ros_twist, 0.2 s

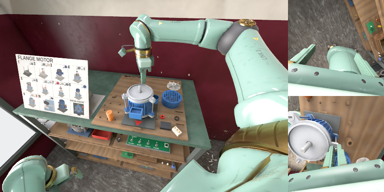R 515 -283 1037, 0 0 -100, 92 -40 0, 9. L 402 191 748, 0 0 -100, 0 -100 0, 110. Base. Head -34 43. Camera 158 -47 1324, 61 -41 -68, -56 -83 0

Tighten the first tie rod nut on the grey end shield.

right_twist: {linear: {x: 0.000, y: -0.003, z: -0.001}, angular: {x: 0.00, y: 0.00, z: -1.68}}
right_gripper: {position: 0.000}
left_twist: {linear: {x: 0.000, y: 0.000, z: 0.000}, angular: {x: 0.00, y: 0.00, z: 0.00}}
left_gripper: {position: 0.110}
cmd_vel: {linear: {x: 0.000, y: 0.000}, angular: {z: 0.00}}
head: {pan: 0.00, tilt: 0.00}
